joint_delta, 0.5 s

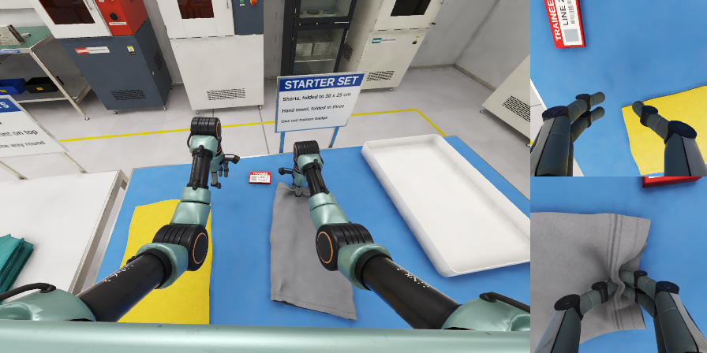R joints 37 -13 54 -10 -90 13, 606 -122 22, 3 0 -100, 100 -9 3, 2, tips 0 -10 143, 12 8 144, -12 10 145. L joints 35 -8 76 -7 -111 -5, 586 177 117, 0 0 -100, -99 12 0, 38, tips 0 28 146, 12 -27 146, -12 -27 146. Torso joints 759. Base. Head 1 51. Camera 131 2 714, 62 1 -78, 2 -100 0

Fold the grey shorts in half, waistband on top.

R459502619498450474498t500515492i500489495m500486494 L500500500500500500499t500500501i500500500m500499500 B500500500
